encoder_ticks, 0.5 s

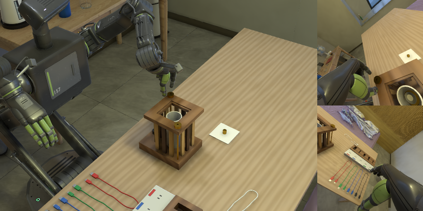R joints 7 116 31 116 -71 79 -143, 368 -327 306, 0 0 -100, 100 0 0, 96, tips 15 -12 123, 21 106 124, 4 106 125, -13 107 122, -28 104 102. L joints 130 9 -123 72 114 -113 142, 496 149 226, 0 0 -100, 13 -99 0, 26, tips 15 -19 125, 15 -75 126, 6 -44 71, -10 -42 64, -22 -40 58. Torso joints 251. Base. Camera 1195 -808 1128, -47 61 -64, 80 59 -3
2125,3368,2398,3367,1244,2942,426,96,15,-12,123,21,106,124,4,106,125,-13,107,122,-28,104,102,3528,2152,645,2871,3344,763,3669,26,15,-19,125,15,-75,126,6,-44,71,-10,-42,64,-22,-40,58,251,0,0,2048

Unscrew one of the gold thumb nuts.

2125,3367,2398,3367,1244,2943,426,96,15,-12,123,21,106,124,4,106,125,-13,107,122,-28,104,102,3543,2193,675,2956,3246,836,3515,26,15,-18,125,15,-75,126,6,-44,74,-10,-41,66,-22,-40,59,251,0,0,2048
